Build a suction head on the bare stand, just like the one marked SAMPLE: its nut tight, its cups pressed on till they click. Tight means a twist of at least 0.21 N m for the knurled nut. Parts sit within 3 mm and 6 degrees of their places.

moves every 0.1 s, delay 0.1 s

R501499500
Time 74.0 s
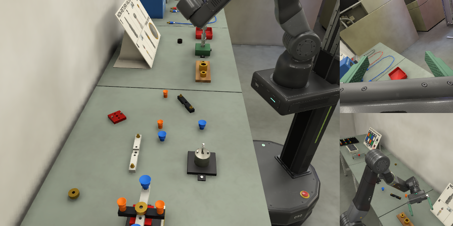C537 R547587582549508587578540452110e582519522

B501504500
B502515500
B504530500
B506544500
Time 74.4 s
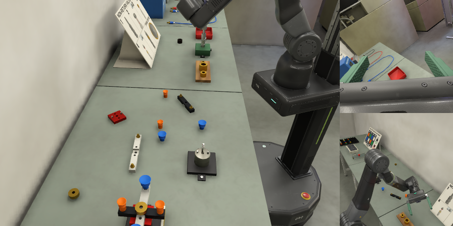C537 R547587579549508587578539452110e582519519

B508552500
B509556500
B509555500
B507550500
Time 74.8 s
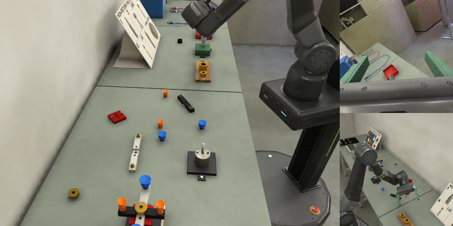C537 R551587555549508587579540452110e586519498

B506540500
B504528500
B502513500
B502505500
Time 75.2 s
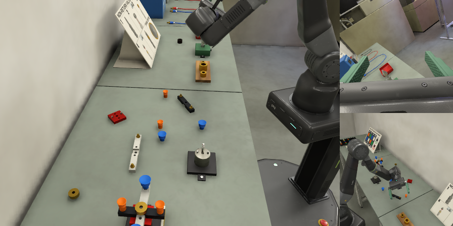C537 R554587538549507587579540453110e589519480

R501501503 B505508500
B509517500
B513525501
B516533501
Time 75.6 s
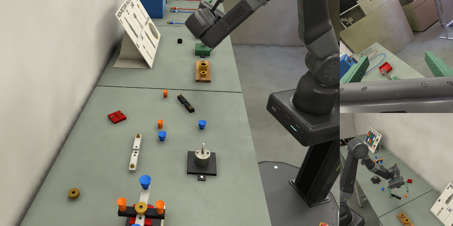C537 R553587534549508587578540452110e588519475

B519539500
R501499499 B523545500
B526549501
B528554501
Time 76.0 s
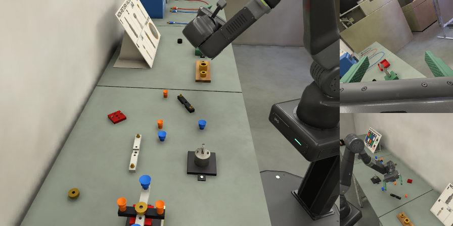C537 R549587513549508587579540453110e585519456

B529557500
B530560500
B531561501
B531562501
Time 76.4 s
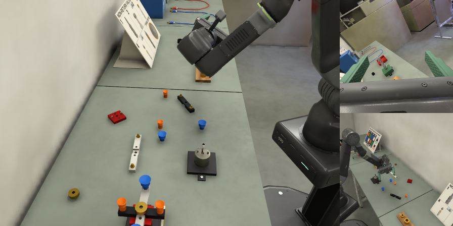C537 R545587485549508587579540453110e581519429

B531561500
B530559500
B529556501
B527553501
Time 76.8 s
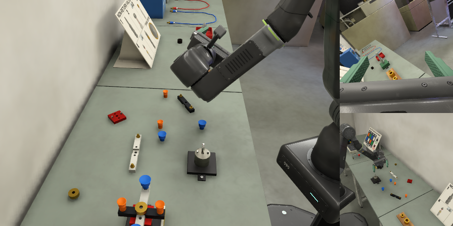C537 R540587455548508587579540453110e576519399

B525549500
B522544500
B519537501
B516530501
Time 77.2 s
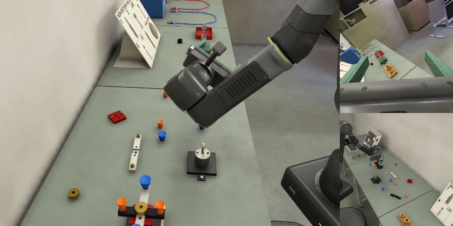C537 R536587432548507587579540453110e572519375

B512523500
B508516500
B504508500
hold
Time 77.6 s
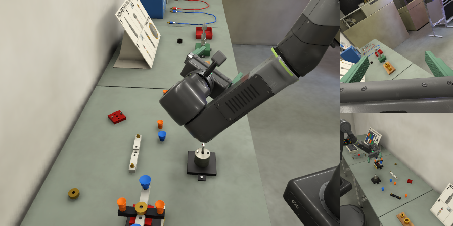C537 R535587421548507587579540453110e570519363

hold
hold
hold
hold
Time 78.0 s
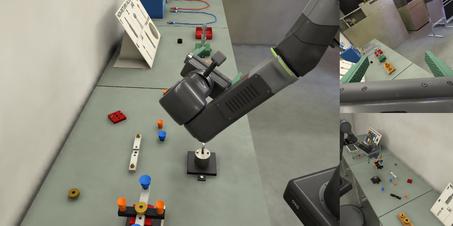C537 R534587422548508587579540453110e570519362

hold
R501500500
R499503502499501503500
R495507504498502506462
R490514507497504510500
R486519509495506513500
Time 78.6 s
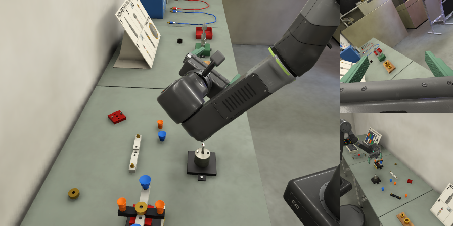C537 R533589423549511586576542451110e569519363

R484521510494507515500
R484522511494507516500
R483522511495506517500
R482522510495506517500
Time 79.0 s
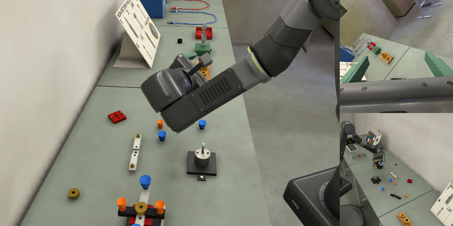C537 R526598427554529580560553440110e563523366

R481521510495507517500
R481520510495507516500
R480519510495507516500
R480519510495507516500
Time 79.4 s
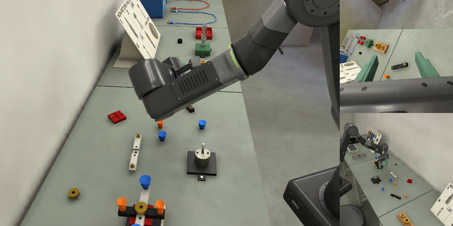C537 R517607432552547571539561431072e558527370

R479519510496507517500
R479518510496508517500
R478516510496508516500
R477516510496508516500
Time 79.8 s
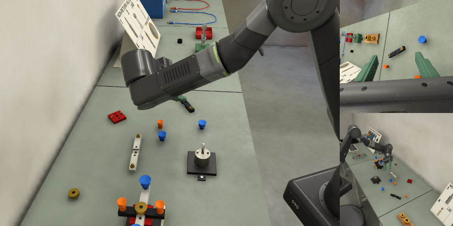C537 R508616437546564562514563424072e553531374

R477515510497508516500
R477514510497508516500
R476512511496509516500
R476512511496509516500
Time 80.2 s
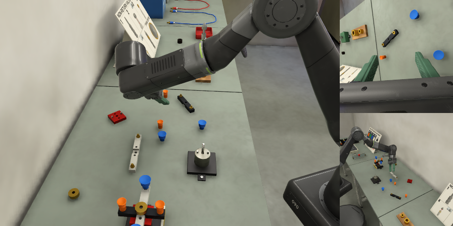C537 R497623442537577553490560421072e549535379

R476511512497509516500
R476510512497509516500
R475508512497508516500
R475508513497509516500
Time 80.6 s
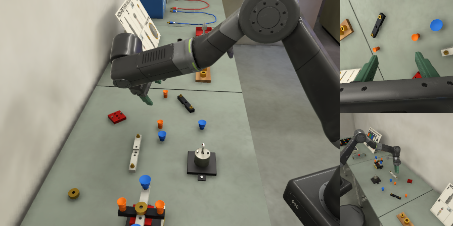C537 R486629448524586544465550421072e546540384

R475506514496509516500
R475505514496509516500
R476504515497509516500
R476503515497509516500
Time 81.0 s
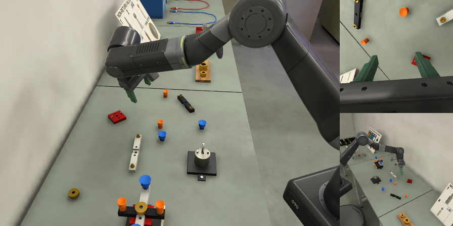C537 R474632454508592537444535425072e543545389

R476501516497509516500
R476501517496509515500
R477506516496509515500
R478512516497509515500
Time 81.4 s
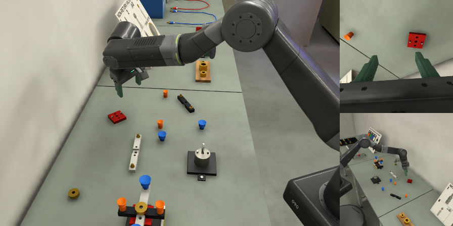C537 R463634461492594532427517433072e541550394

R484521511498507511500
R490527507499504507500
R495526504499502504500
R499521501
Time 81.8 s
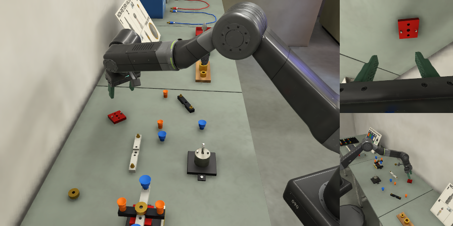C537 R455643467480593531419502441072e538556399

R501510499500500501500
hold
hold
hold
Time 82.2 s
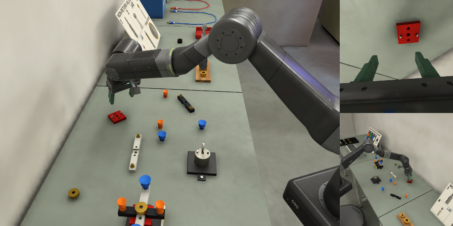C537 R455648467478593530419500442072e537559400

R501500500
hold
R499502496
R494507491500499500500
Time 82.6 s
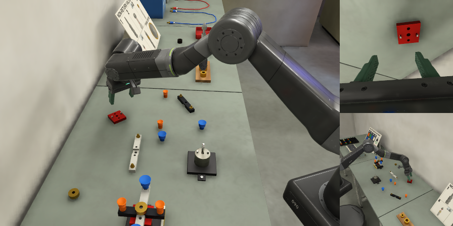C537 R455649467478593530419500442072e537559400

R490514487
R489519486501499500500
R492521489
R497522494500499501500
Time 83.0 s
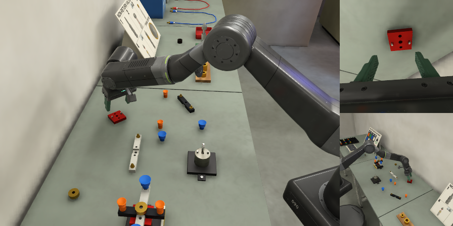C537 R450655463478593530419500441072e533563398

R500521498
R502519500
R501512500
hold
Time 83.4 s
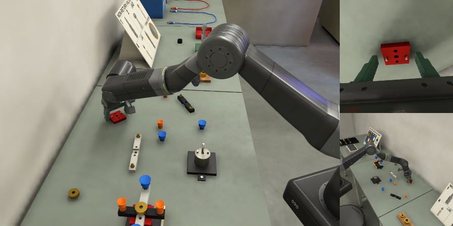C537 R449664461477593530420500440072e531568398

R501500499
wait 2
R502499499500500500460
R502499499500500500460
R501499499500500500460
hold
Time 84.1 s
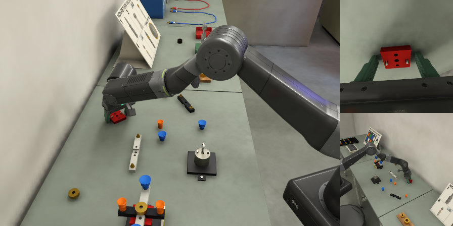C537 R449666461477593530420500440072e531568398

R501499500500500500460
R501499500500500500490
R503494498500499500490
R507486495500498500490
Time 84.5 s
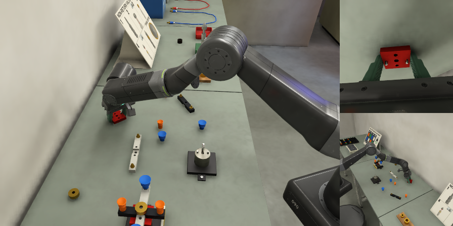C537 R449666461478593530420500440051e531568398

R516479489500496500500
R527477480500492500500
R535479473500489500500
R539482470500488500500
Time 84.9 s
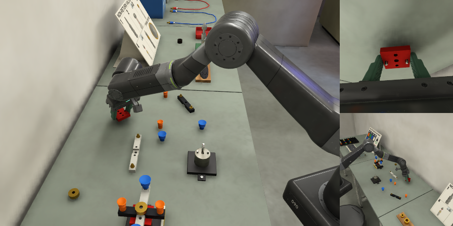C537 R456659457475593528425500434051e536557395

R540485470500487500500
R540486469500487500500
R540487469499488499500
R540487469499488499500
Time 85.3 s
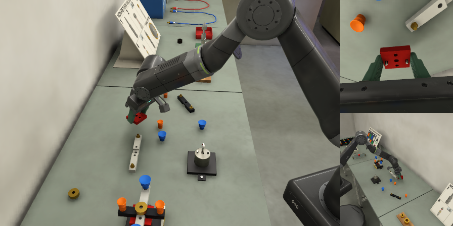C537 R473652443470592524439500421051e549539389

R540487469500487500500
R540487469500487500500
R540487470500488500500
R540487470500488499500
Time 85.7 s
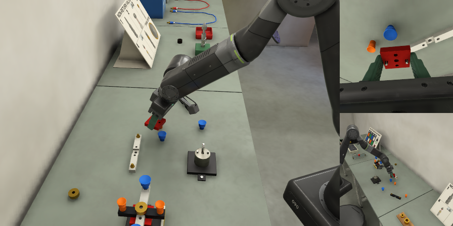C537 R490647430466593517455500411051e562526382

R541487469499487499500
R541487469499487500500
R540488469500488500500
R539490470500488499500
